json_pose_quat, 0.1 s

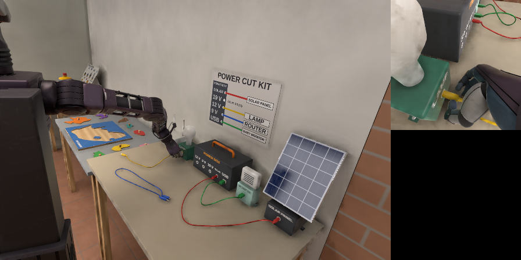R 365 -624 33, 40 -45 -80, -92 -26 -31, 10, tips 14 23 91, 15 55 92, 6 36 62, -9 34 55, -18 33 50. Base. Camera -705 -284 639, 86 -34 -37, -34 -94 8
{"arm": {"position": [0.365, -0.624, 0.033], "rotation": [0.048, 0.731, -0.605, 0.311], "gripper": 0.010, "thumb": [0.014, 0.023, 0.091], "index": [0.015, 0.055, 0.092], "middle": [0.006, 0.036, 0.062], "ring": [-0.009, 0.034, 0.055], "little": [-0.018, 0.033, 0.050]}, "base": [0.000, 0.000, 0.000]}

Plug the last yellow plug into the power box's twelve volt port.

{"arm": {"position": [0.357, -0.612, 0.050], "rotation": [0.046, 0.729, -0.608, 0.311], "middle": [0.006, 0.037, 0.062], "ring": [-0.009, 0.035, 0.054]}}
